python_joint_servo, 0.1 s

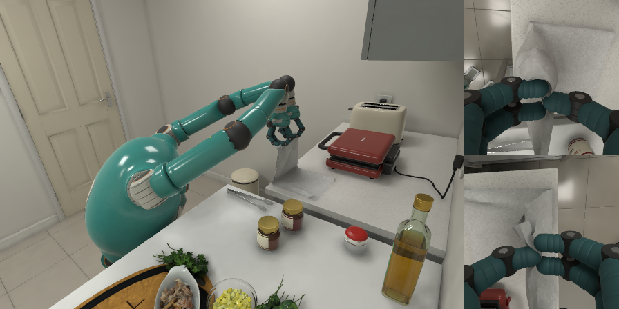R joints 142 32 -80 51 -71 106 98, 575 -2 176, 3 -2 -100, -70 71 -3, 0, tips 0 -10 129, 12 2 131, -12 3 131. L joints 139 37 -80 42 -73 100 -7, 648 63 176, 11 -11 -99, 70 -70 16, 0, tips 0 10 129, 12 -3 131, -12 -3 130. Torso joints 374. Camera 304 -970 614, 6 90 -43, 99 -10 -7
right.servo_j([2.484, 0.555, -1.398, 0.892, -1.238, 1.852, 1.708])
right.gripper.move(0.000)
right.move_thumb(0.000, -0.010, 0.129)
right.move_index(0.012, 0.002, 0.131)
right.move_middle(-0.012, 0.003, 0.131)
left.servo_j([2.426, 0.637, -1.398, 0.724, -1.279, 1.739, -0.126])
left.gripper.move(0.000)
left.move_thumb(0.000, 0.010, 0.129)
left.move_index(0.012, -0.003, 0.131)
left.move_middle(-0.012, -0.003, 0.130)
torso.move(0.374)

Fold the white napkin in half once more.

right.servo_j([2.455, 0.587, -1.421, 0.916, -1.282, 1.817, 1.675])
right.move_thumb(0.000, -0.002, 0.125)
right.move_index(0.012, -0.004, 0.127)
right.move_middle(-0.012, -0.004, 0.127)
left.servo_j([2.391, 0.616, -1.382, 0.719, -1.293, 1.635, -0.121])
left.move_thumb(0.000, 0.002, 0.124)
left.move_index(0.012, 0.004, 0.126)
left.move_middle(-0.012, 0.003, 0.127)
